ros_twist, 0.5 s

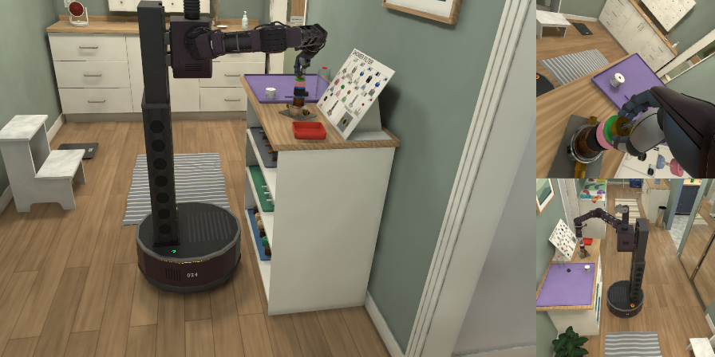R 484 -105 1035, 0 -1 -100, -12 99 -1, 28, tips 12 20 104, 21 59 105, 6 62 105, -8 35 47, -18 35 43. Base. Camera -30 -1793 1463, 20 86 -46, 98 -21 5

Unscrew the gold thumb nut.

twist: {linear: {x: -0.001, y: 0.004, z: 0.001}, angular: {x: -0.01, y: 0.00, z: -1.72}}
gripper: {position: 0.041}
thumb: {thumb_x: 0.000, thumb_y: -0.010, thumb_z: 0.000}
index: {index_x: -0.002, index_y: 0.008, index_z: 0.000}
middle: {middle_x: 0.001, middle_y: 0.004, middle_z: 0.000}
ring: {ring_x: 0.000, ring_y: -0.002, ring_z: 0.013}
little: {little_x: -0.001, little_y: -0.004, little_z: 0.008}
cmd_vel: {linear: {x: 0.000, y: 0.000}, angular: {z: 0.000}}
